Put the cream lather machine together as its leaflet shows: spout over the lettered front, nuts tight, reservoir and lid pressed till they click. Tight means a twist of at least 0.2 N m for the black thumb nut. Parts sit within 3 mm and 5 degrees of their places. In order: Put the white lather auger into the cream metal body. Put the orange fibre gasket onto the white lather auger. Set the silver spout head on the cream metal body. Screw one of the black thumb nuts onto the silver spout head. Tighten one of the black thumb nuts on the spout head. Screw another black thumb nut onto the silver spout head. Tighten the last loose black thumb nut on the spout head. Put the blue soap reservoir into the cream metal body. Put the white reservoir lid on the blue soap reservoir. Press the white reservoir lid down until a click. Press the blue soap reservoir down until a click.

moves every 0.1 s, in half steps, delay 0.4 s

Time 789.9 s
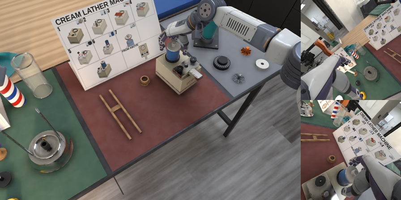C557 R520662410500600500407500536076t515501624i524593626m507592625r490540566l479539559e593606340 L420596298500600500554500416096t515512623i521394624m504394625r487393622l472396602e405595214

Rt500504500i500496500m500495500
Rt500504500i500496500m500495500
Rt500504500i500496500m500495500
Rt500504500i500496500m500495500
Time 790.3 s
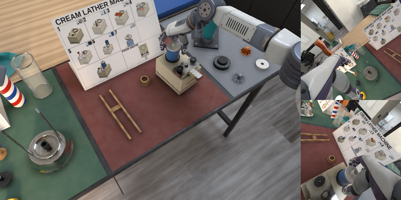C557 R520662410500600500407500536066t515506624i524588626m506586626r490540566l479539559e593606340 L420596298500600500554500416096t515512623i521394624m504394625r487393622l472396602e405595214

Rt500504500i500495500m500495500
Rt500504500i500495500m500495500
Rt500499500i500495500m500499500
Ri500494500
